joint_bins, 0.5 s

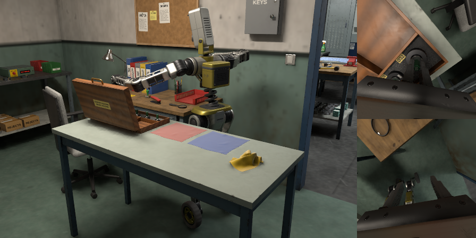R joints 103 73 -103 122 -87 87 -127, 360 -298 172, 0 1 -100, -9 -100 -1, 68. L joints 49 56 -40 64 65 -92 44, 481 489 60, 0 0 -100, 72 -69 0, 13. Torso joints 468. Base. Camera -1657 1439 680, 78 -55 -30, -58 -82 -1

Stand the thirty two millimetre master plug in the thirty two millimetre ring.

128 127 128 128 128 128 128 158 126 126 128 124 127 132 126 15 128 128 128 128
